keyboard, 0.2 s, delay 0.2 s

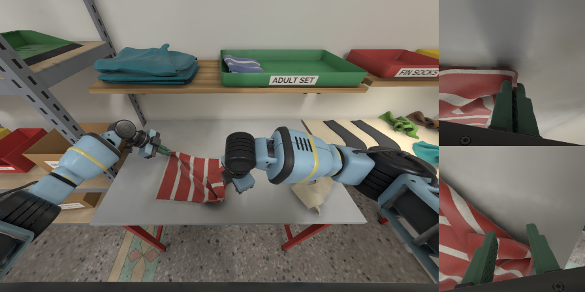R 54 452 262, 3 98 19, 46 15 -88, 36. L -236 505 449, 53 82 23, -1 -26 97, 3. Base. Head 0 46. Camera 1300, 0 72 70, 100 0 0

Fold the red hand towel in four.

R> d15 w19 i2 e4 j5 z5 L> x1
